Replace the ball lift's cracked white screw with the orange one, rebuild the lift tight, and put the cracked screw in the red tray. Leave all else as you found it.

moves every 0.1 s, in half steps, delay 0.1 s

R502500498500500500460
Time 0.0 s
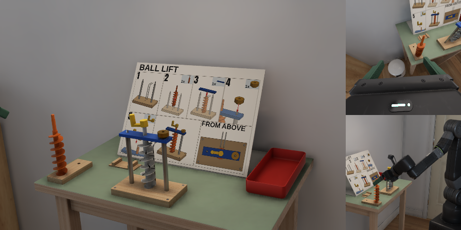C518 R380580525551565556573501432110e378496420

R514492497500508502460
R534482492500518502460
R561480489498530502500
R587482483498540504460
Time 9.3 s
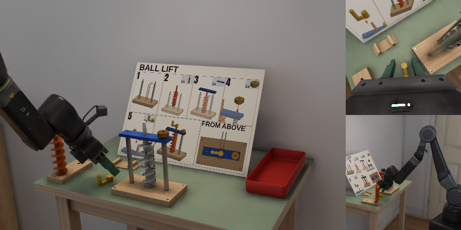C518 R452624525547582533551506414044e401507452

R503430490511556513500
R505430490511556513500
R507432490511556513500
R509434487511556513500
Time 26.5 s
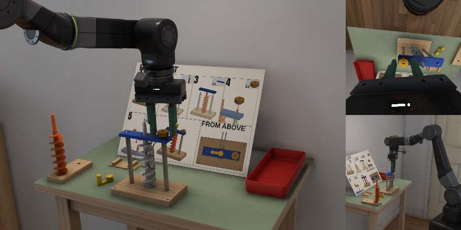C518 R489593498500600500409500541038e420507442

R500498500500608500500
R498500500500610500500
R498500498500610500500
R498498498500608500500
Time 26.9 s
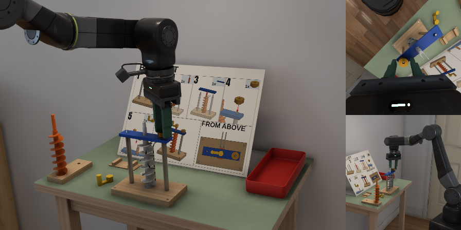C518 R489593498500600500469500595038e420507442

R498498498502608500500
R498498498502608500500
R500498498500608502500
R500498500500608502500
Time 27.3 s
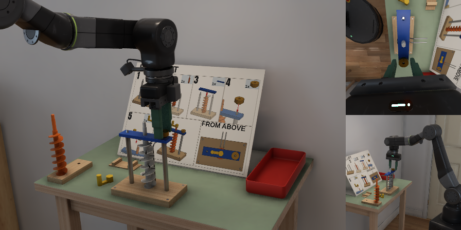C518 R489593498500600500550500587038e420507442

R500500500500608500500
R498498498500608500500
R498498498500608500500
R498498498500610500500
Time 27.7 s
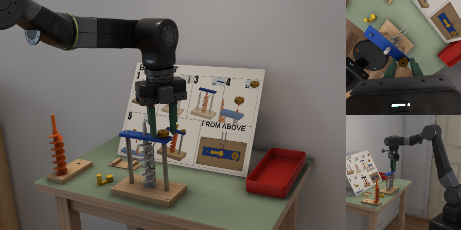C518 R489593498500600500597500522038e420507442

R498500498500602500500
R498500498500562500500
hold
hold
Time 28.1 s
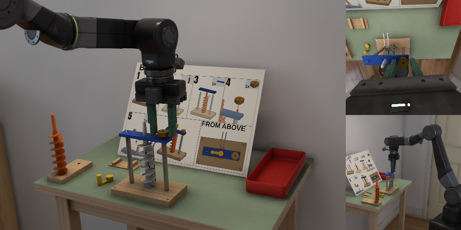C518 R489593498500600500590500455038e420507442

R500498498500500500462
hold
hold
hold
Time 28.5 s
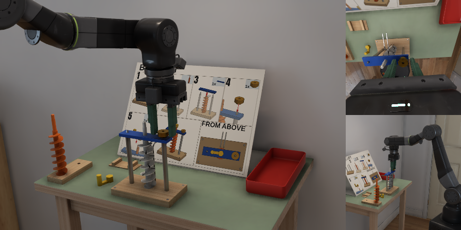C518 R489593498500600500589500454030e420507442

hold
hold
R500498500502492500500
R500498500502454500500
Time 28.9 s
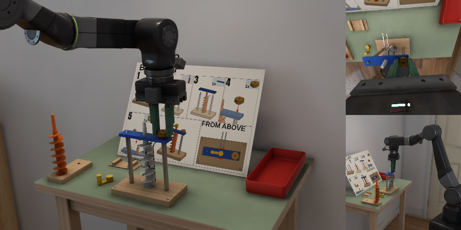C518 R489593498500600500589500455025e420507442

R500498500500414498500
R500498500500394498500
R500498500502390500500
R500498498502390500500
